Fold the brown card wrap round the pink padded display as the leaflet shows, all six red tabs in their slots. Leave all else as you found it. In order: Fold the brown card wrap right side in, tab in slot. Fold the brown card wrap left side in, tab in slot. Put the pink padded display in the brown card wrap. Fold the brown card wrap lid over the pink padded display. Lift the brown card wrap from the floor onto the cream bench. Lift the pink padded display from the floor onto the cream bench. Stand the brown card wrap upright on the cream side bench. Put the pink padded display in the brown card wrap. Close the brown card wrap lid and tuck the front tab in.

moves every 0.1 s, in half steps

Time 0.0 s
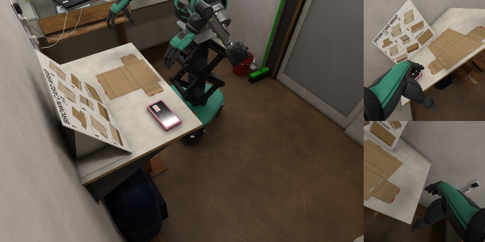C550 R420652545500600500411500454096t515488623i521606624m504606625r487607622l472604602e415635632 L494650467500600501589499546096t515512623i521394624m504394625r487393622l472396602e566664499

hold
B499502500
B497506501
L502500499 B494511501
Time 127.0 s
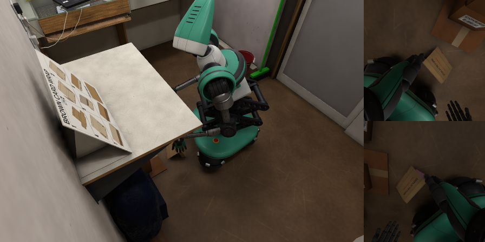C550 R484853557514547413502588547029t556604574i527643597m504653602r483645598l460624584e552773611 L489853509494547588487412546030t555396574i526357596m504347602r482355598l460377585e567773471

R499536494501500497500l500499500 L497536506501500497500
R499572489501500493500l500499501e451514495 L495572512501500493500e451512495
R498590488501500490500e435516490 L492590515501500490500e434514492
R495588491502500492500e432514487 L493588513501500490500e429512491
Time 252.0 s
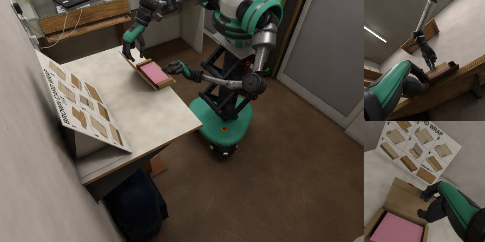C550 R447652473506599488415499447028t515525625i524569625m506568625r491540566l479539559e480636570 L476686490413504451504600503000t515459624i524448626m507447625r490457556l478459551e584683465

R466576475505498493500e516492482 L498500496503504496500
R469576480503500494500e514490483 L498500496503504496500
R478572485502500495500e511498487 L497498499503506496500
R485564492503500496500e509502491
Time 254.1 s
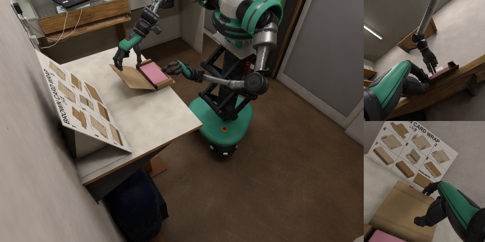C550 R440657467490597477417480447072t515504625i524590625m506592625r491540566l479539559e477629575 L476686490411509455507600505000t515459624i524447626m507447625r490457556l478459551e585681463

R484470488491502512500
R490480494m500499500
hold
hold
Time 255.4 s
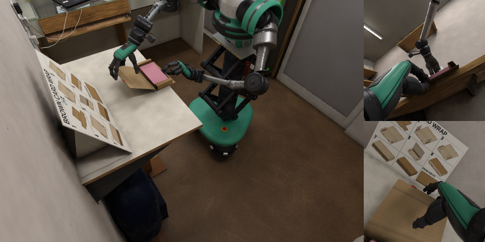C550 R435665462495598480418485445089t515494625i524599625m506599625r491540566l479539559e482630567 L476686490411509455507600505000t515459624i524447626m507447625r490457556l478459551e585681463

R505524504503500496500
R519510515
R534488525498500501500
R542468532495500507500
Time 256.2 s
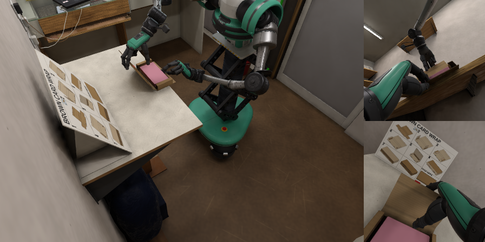C550 R449657472491597476418479447089t515495625i523599625m506599625r491540566l479539559e474628581 L476686490411509455507600505000t515459624i524447626m507447625r490457556l478459551e585681463

R550482537
R551484536504500495500
R550486537506498494500
R550490537509498491500
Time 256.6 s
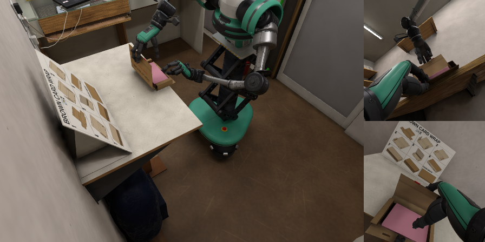C550 R460654480493597479418482446088t515495625i523596626m506599625r491540566l479539559e471626587 L476686490411509455507600505000t515459624i524447626m507447625r490457556l478459551e585681463

R550496537509498488500i500501500
R550504537508498486500 Lt504475489i497512495
R549512535510498485500i500501500
R543520533512498484500e496498514
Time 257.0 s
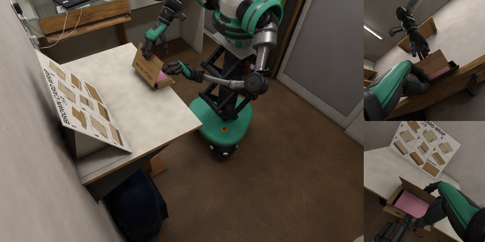C550 R469655486501599484417492444089t515494625i523598626m506599625r491540566l479539559e470627590 L476686490411509455507600505000t515459624i525448626m507447625r490457556l478459551e585681463

R539522529511496487500e496504509
R531524524509496488500i501500500e496508509
R524526519509498491500i500501500
R515516510
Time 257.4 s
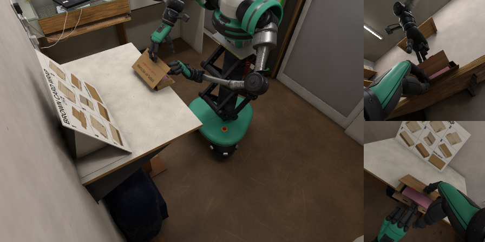C550 R476661492510599491418503442090t515494625i524599626m506600625r491540566l479539559e469628592 L476686490411509455507600505000t515459624i525448626m507447625r490457556l478459551e585681463

R504506503
R484484488496500505500
R466466475490502510500m500499501
R456464465488504516500
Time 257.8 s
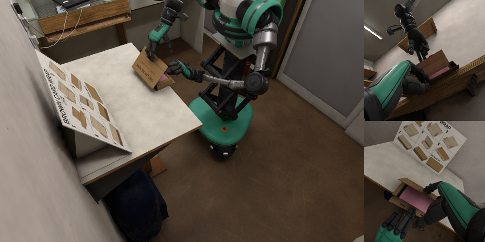C550 R472657489505599487418497443090t515494625i523599626m506599626r491540566l479539559e470627592 L476686490411509455507600505000t515459624i525447626m507447625r490457556l478459551e585681463

R452472462488504516500
R449484461490502515500
R447494461490502515500
R446504459491502512500e508498485
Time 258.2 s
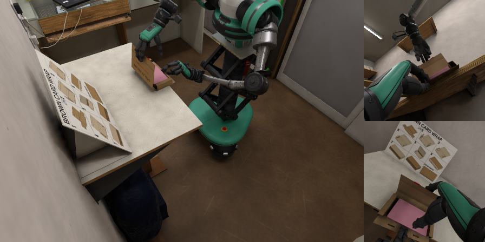C550 R461654480495598480418485445090t515494625i523599626m506599626r491540566l479539559e471626588 L476686490411509455507600505000t515459624i525447626m507447625r490457556l478459551e585681463

R447510461491502512500e507502480
R448512462492502511500
R454518466493502508500
R460516469
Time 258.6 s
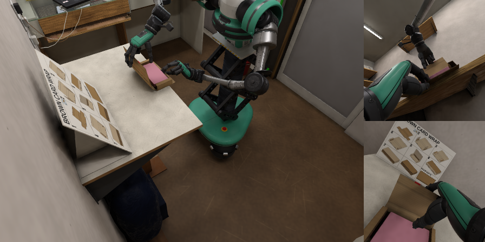C550 R450657473489596476418477447090t515494625i523599626m506599626r491540566l479539559e473628583 L476686490411509455507600505000t515458624i525447626m507447625r490457556l478459551e585681463

R468518474
R481512485
hold
R498500501
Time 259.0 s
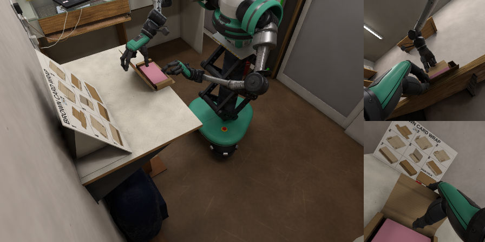C550 R447659470488596476418477447090t515494625i523599626m506599626r491540566l479539559e474629580 L476686490411509455507600505000t515458624i525447626m507447625r490457556l478459551e585681463

hold
hold
Lm498508497
hold
hold
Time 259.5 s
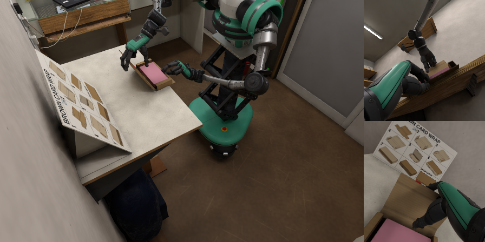C550 R446659470488596475418477447090t515494625i523599626m506599626r491540566l479539559e474630580 L476686490411509455507600505000t515458624i525447626m506447625r490457556l478459551e585681463

R495472496t500505500i500496500m500496500
R491444491t500510500i500490500m500490500
R488428491t500510499i500490499m500489499e514464483
R488430491t500509499i500490499m500489499e516464484
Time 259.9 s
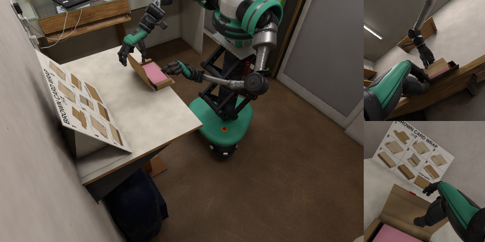C550 R445650469488596475418477447071t515503625i523590626m506590626r491540566l479539559e476625578 L476686490411509455507600505000t515458624i525447626m506447625r490457556l478459551e585681463

R482436487t500511500i500489500m500488500e520470478
R477450483498498501500t500512500i500487500m500488500e521476475
R473472480499486503500t500512500i500488500m500488500e515492481
R473486480497474504500t500510500i500489500m500493500
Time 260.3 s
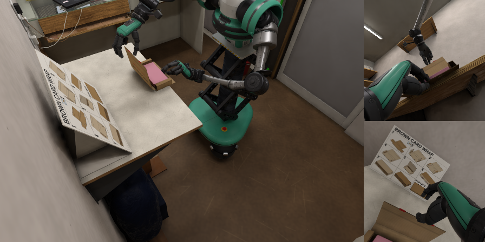C550 R440639466489596475421476444043t515517624i523575625m506575625r491540566l479539559e479620573 L476686490411509455507600505000t515458624i525447626m506447625r490457556l478459551e585681463

R476500481497470504500t500508500i500495500m500495500 Li495513494
R475502479496470502500t500502500i500496500m500496500
R473512476498472501500t500503500
R470522475502478499500t500503499i500497499m500497499e539498454
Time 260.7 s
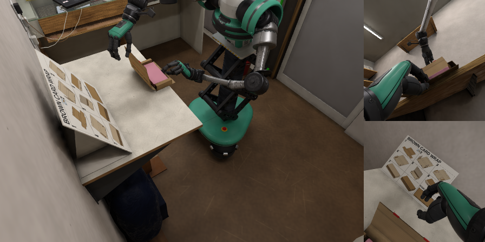C550 R435640461494596472435475429031t515523624i523569625m506569625r491540566l479539559e482623569 L476686490411509455507600505000t515458624i523447626m506446625r490457556l478459551e585681463

R475534479504488498500t500501500i501500500m500499500e544494451
R484536488504494498500t500502500i500499500m500498500e538498457
R493540495504498498500t500506499i500497500m500497499r499500498l500500498
R497534499504500498500t500500501i500501500m500501500r499500500l500500501
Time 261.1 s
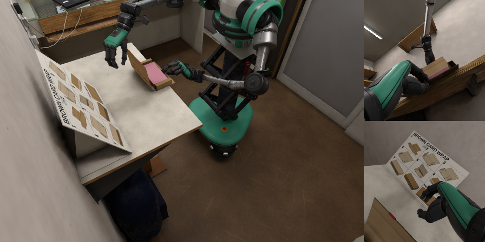C550 R432648458497597474439478424025t515527624i524567625m506567625r490540565l479539559e489623561 L476686490411509455507600505000t515458624i523447626m506446626r490457556l478459551e585681463

R498522501t500498500i500502500r500500501l500500501
hold
R502498499500500500500
hold
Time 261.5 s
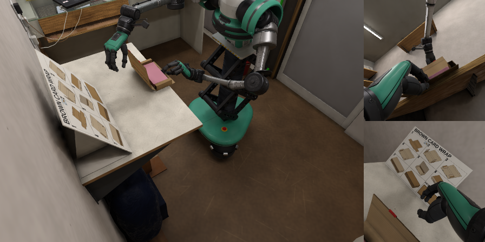C550 R431651458498597475439479424029t515525624i524569625m506569625r490540566l479539560e490624560 L476686490411509455507600504000t515458624i523447626m506446626r490457556l478459551e585681463

hold
Lt503476489
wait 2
R510496510500504500500
R520494521498508501500
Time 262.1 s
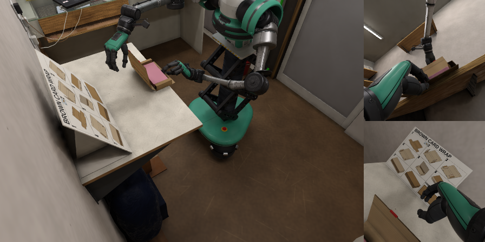C550 R432651458498597475438479424029t515525624i524569625m506569625r490540566l479539560e488624563 L476686489411509455507600505000t514458624i523447626m506446626r490457556l478459551e585681463

R523498531498510501500
R531496531499510498500
R541494534501510497500
R550494537504512498500e474476548
